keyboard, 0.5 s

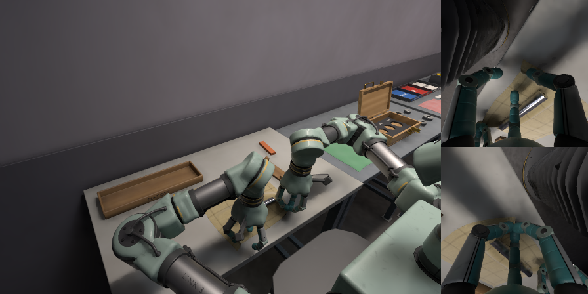R 235 584 542, 0 100 0, -51 0 -86, 0, tips 0 -9 144, 5 2 142, -7 4 144. L 88 588 431, 1 100 1, -99 2 -15, 48, tips 0 32 146, 28 -16 147, -27 -16 146. Base. Camera 618, 1 55 83, 100 -2 0

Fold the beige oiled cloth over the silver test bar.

L> d1 f12 s1
